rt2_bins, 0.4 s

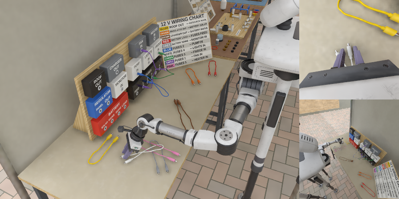R 711 448 22, 40 32 -86, 63 -78 0, 26. Base. Camera 145 1166 1051, 39 -69 -61, -88 -46 -4

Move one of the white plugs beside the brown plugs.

0 128 128 126 128 128 128 194 128 128 128
